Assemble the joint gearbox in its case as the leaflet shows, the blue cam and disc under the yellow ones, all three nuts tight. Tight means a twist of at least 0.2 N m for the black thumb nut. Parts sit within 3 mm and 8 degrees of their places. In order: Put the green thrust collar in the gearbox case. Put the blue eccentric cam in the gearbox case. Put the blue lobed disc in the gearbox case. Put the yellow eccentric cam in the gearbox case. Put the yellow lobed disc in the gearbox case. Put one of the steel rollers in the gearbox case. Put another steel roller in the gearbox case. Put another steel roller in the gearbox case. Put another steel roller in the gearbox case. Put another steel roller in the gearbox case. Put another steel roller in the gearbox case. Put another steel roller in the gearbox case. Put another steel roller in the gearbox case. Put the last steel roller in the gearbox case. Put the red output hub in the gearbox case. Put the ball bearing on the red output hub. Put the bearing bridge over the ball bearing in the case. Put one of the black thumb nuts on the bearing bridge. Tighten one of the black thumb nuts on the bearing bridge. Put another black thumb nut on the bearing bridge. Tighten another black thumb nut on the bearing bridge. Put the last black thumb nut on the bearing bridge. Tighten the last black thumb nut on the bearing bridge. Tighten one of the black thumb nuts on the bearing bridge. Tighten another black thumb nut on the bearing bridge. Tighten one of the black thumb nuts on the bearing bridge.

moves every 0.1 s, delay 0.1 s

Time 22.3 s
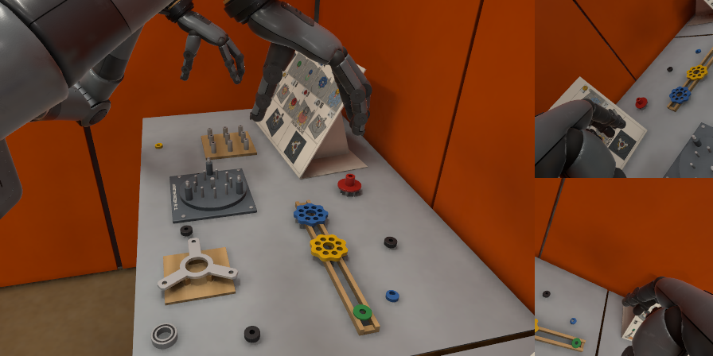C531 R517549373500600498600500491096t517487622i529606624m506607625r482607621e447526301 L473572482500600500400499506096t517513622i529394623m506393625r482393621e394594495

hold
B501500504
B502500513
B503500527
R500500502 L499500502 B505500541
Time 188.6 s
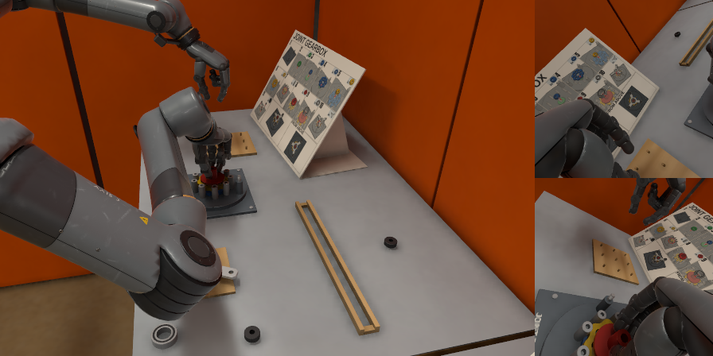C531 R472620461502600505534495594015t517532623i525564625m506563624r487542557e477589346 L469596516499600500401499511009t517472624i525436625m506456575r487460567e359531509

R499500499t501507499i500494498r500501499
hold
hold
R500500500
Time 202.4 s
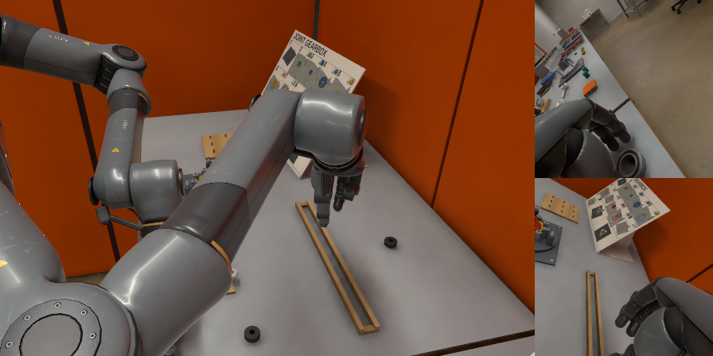C531 R528597390501600499537500593031t516523624i526570624m506570624r487540566e473560292 L465631360501600498479502598052t517487623i527419625m506419624r487460567e429565466

L500491500
hold
hold
hold
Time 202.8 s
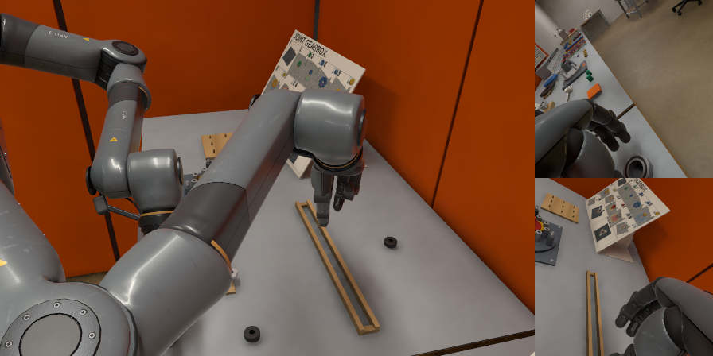C531 R528597390501600499537500593031t516523624i526570624m506570624r487540566e473560292 L465627360501600498479502598052t517487623i527419625m506419624r487460567e429563467

L500503500501501500500
L500506500
L500511500
L500513500
L500511500
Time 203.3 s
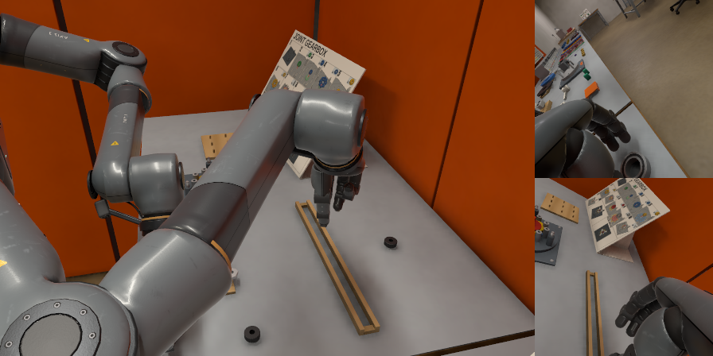C531 R528597390501600499537500593031t516523624i526570624m506570624r487540566e473560292 L465630360500600499480501598052t517487623i527419625m506419624r487460567e429565466

L499508500
hold
hold
L500502500
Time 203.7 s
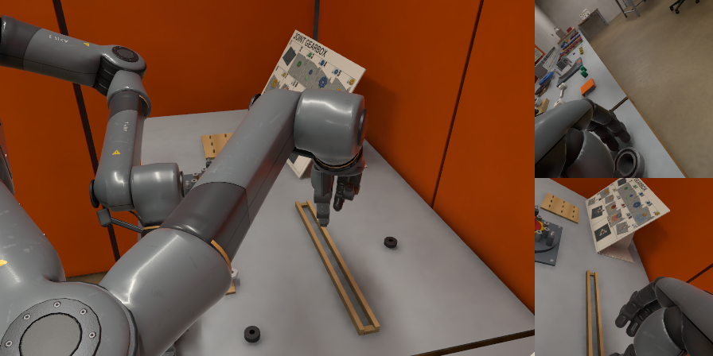C531 R528597390501600499537500593031t516523624i526570624m506570624r487540566e473560292 L465633360501600499480501598052t517488623i527419625m506419624r487460567e429566465

hold
L500501501
L500496501
L500490500
L500485499
L499486500e502491503
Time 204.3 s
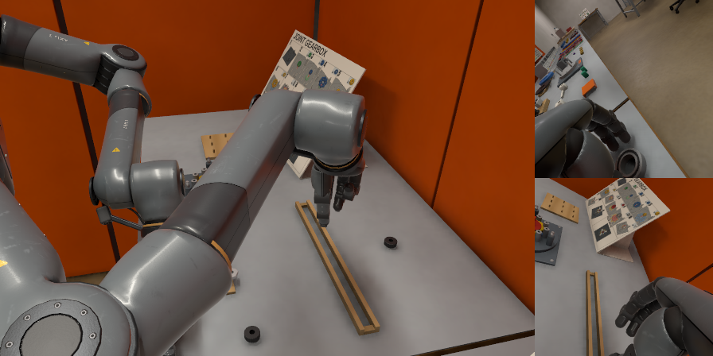C531 R528597390501600499537500593031t516523624i526570624m506570624r487540566e473560292 L465630360501600499480501598052t517487623i527419625m506419624r487460567e429564466

L499491500e502493502
Le501497501
hold
hold
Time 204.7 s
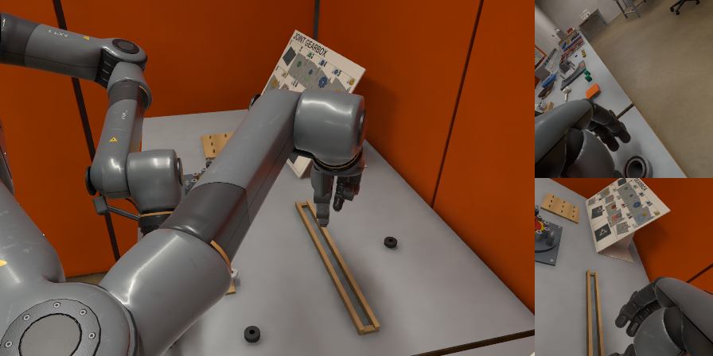C531 R528597390501600499537500593031t516523624i526570624m506570624r487540566e473560292 L464627360501600499480502598052t517487623i527419625m506419624r487460567e430562466

L500503501
L501507501499499500500
L501511500
L500513500
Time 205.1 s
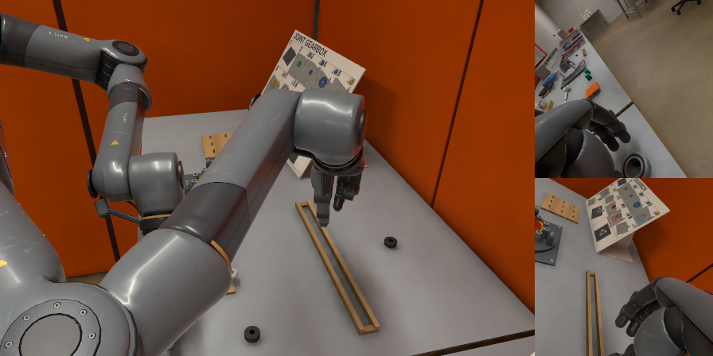C531 R528597390501600499537500593031t516523624i526570624m506570624r487540566e473560292 L465630360501600498479502598052t517487623i527419625m506419624r487460567e429564466

L500511500
L500508500
L500504500
hold
